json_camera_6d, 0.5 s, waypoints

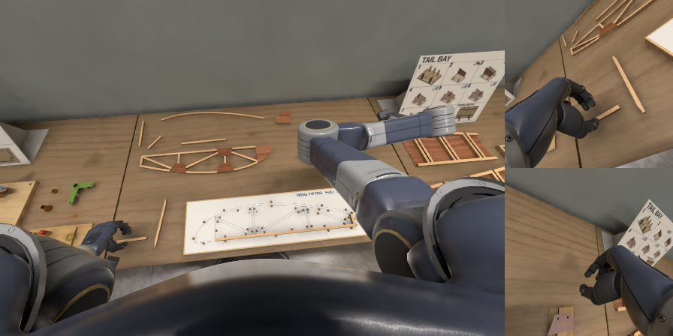R 476 -119 694, 0 45 89, 33 -84 43, 6, tips 15 32 124, 16 62 126, 6 44 75, -10 40 66, -21 39 60. L -427 235 622, 1 45 89, 13 88 -45, 21, tips 15 -29 124, 23 -65 125, 7 -65 125, -10 -40 66, -21 -39 60. Base. Head -6 63. Camera 717, 0 -45 -89
{"right": {"position": [0.476, -0.119, 0.694], "rotation": [-0.943, -0.296, 0.150, 0.332, -0.840, 0.429], "gripper": 0.006, "thumb": [0.015, 0.032, 0.124], "index": [0.016, 0.062, 0.126], "middle": [0.006, 0.044, 0.075], "ring": [-0.010, 0.040, 0.066], "little": [-0.021, 0.039, 0.060]}, "left": {"position": [-0.427, 0.235, 0.622], "rotation": [0.991, -0.119, 0.054, 0.131, 0.885, -0.448], "gripper": 0.021, "thumb": [0.015, -0.029, 0.124], "index": [0.023, -0.065, 0.125], "middle": [0.007, -0.065, 0.125], "ring": [-0.010, -0.040, 0.066], "little": [-0.021, -0.039, 0.060]}, "base": [0.000, 0.000, 0.000], "head": [-0.099, 1.099]}

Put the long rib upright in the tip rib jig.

{"right": {"position": [0.476, -0.119, 0.694], "rotation": [-0.943, -0.297, 0.150, 0.332, -0.840, 0.429], "gripper": 0.006, "thumb": [0.015, 0.032, 0.124], "index": [0.015, 0.062, 0.126], "middle": [0.006, 0.044, 0.075], "ring": [-0.010, 0.040, 0.065], "little": [-0.021, 0.039, 0.059]}, "left": {"position": [-0.428, 0.253, 0.657], "rotation": [0.991, -0.119, 0.060, 0.133, 0.884, -0.448], "gripper": 0.021, "thumb": [0.015, -0.029, 0.124], "index": [0.023, -0.065, 0.125], "middle": [0.007, -0.065, 0.125], "ring": [-0.010, -0.040, 0.065], "little": [-0.021, -0.039, 0.060]}, "base": [0.000, 0.000, 0.000], "head": [-0.099, 1.099]}
